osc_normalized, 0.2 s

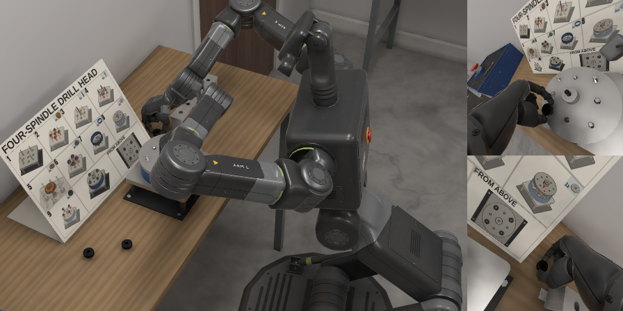R 544 -114 20, 0 1 -100, 99 -17 0, 12, tips 15 28 124, 15 65 125, 6 45 63, -10 42 56, -22 41 51. L 406 119 132, 0 0 -100, -86 -50 0, 4, tips -1 -34 124, 31 -60 125, 7 -44 70, -10 -42 61, -22 -41 56. Camera -45 1357 1391, 17 -71 -68, -97 -23 0

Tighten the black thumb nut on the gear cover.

[0.000, 0.000, 0.000, 0.000, 0.000, 0.000, 1.00, 0.000, 0.000, 0.000, 0.000, 0.000, 0.000, 0.000, 0.000, 0.000, 0.000, 0.000, 0.000, 0.000, 0.000, 0.000, 0.000, 0.000, 0.000, 0.000, 0.000, 0.000, 0.76, 0.043, 0.036, 0.000, -0.036, -0.035, 0.001, 0.000, 0.000, 0.000, 0.000, 0.000, 0.000, 0.000, 0.000, 0.000]
